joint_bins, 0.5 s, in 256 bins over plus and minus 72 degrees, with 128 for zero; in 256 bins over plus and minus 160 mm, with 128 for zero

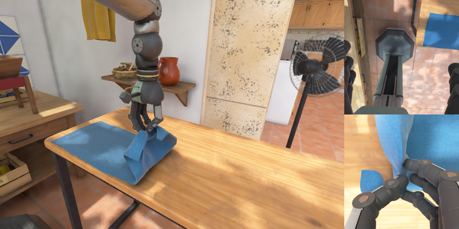R joints 82 84 -100 81 -73 2 -4, 405 -624 900, -1 1 -100, -4 100 1, 1, tips 0 0 143, 23 11 145, 0 19 148, -23 2 143. L joints 151 -8 -122 75 -69 68 -102, 481 -64 1329, 0 0 -100, 0 -100 0, 126, tips 0 76 145, 23 -74 147, 0 -74 147, -23 -74 147. Torso joints 798. Camera 18 -933 1154, 79 47 -39, 52 -86 2

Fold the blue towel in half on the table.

128 128 128 128 128 128 128 0 128 128 128 128 128 128 128 128 128 128 128 128 128 128 128 128 128 128 128 255 128 128 128 128 128 128 128 128 128 128 128 128 128
